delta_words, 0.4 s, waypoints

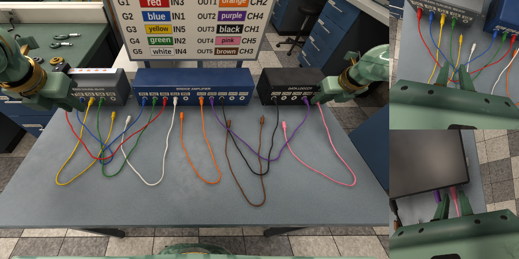R 447 420 443, 0 93 36, 100 0 1, 23. L -318 318 312, 0 94 34, 100 0 0, 23. Base. Head 0 53. Camera 471, 0 80 60, 100 0 0

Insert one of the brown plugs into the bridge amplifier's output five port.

R left 15 up 36 near 16 tipaway 0 L near 1 B500500500 E501500
